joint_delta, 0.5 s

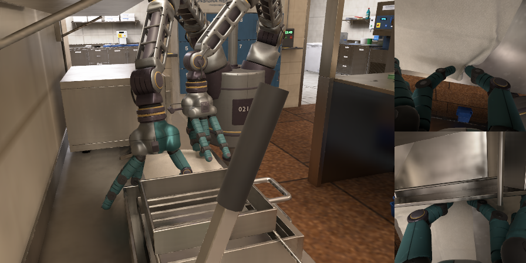R joints 20 54 -16 72 8 36 62, 802 -562 32, 22 6 -97, -12 -99 -8, 39, tips 0 -35 232, 37 163 207, 0 33 235, -37 164 206. L joints -39 69 13 91 -47 43 93, 498 -357 47, 8 1 -100, -99 -14 -8, 26, tips 0 29 231, 37 -164 207, 0 -26 234, -37 -164 207. Torso joints 232. Camera 1651 -696 525, -91 26 -32, 28 96 -1

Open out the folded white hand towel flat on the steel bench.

R504503503496501501497509t500499500i500500500m500508503 L456493449548459448568501t500500500i500500500r500500500
